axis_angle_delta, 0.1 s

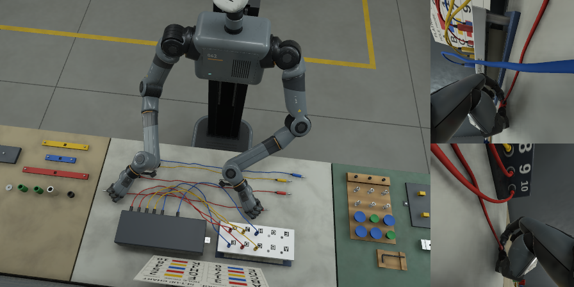R 591 -443 6, 7 -72 -69, 97 -10 21, 2, tips 17 31 107, 25 56 108, 6 44 65, -13 41 58. L 584 204 6, 3 72 -70, -97 -16 -20, 2, tips 17 -32 107, 25 -57 108, 6 -44 66, -13 -40 58. Base. Camera 965 22 1394, -44 -3 -90, -12 99 3

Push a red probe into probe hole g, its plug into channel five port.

right position: 0.0 0.0 -0.3; rotation: -0.07 0.99 0.09 0.4; gripper: 0.0; thumb: 0.1 0.7 -0.2; index: 0.0 -0.7 -0.3; middle: 0.0 0.1 -0.1; ring: 0.0 0.0 -0.1
left position: 0.0 0.0 -0.2; rotation: 0.28 0.95 -0.14 0.4; gripper: 0.0; thumb: 0.1 -0.6 -0.2; index: 0.0 0.7 -0.3; middle: 0.0 0.0 -0.2; ring: 0.0 0.0 0.0
base: 0.0 0.0 0.0
